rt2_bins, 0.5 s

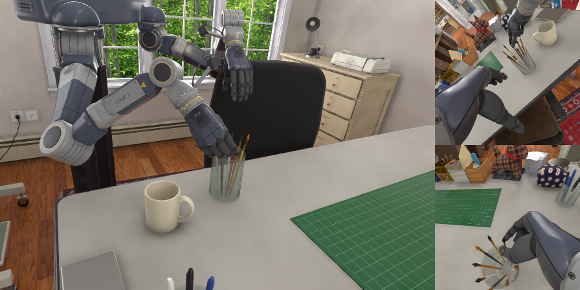R 579 -302 169, 45 49 -74, 60 -79 -15, 5, tips 15 32 124, 16 61 125, 6 44 75, -10 40 66, -21 39 60. L 498 -52 235, -1 -3 -100, -55 84 -2, 96, tips 15 12 123, 21 -106 124, 4 -106 125, -13 -107 122, -28 -104 102. Camera 696 -901 478, -23 87 -45, 95 30 9

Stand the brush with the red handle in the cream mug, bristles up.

0 127 129 128 128 128 128 255 128 132 128 129 125 128 128 128 128 128 128 128 128 128 128 128 128 128 128 128 128 0 128 128 128 128 128 128 128 128 128 128 128 128 128 128 128
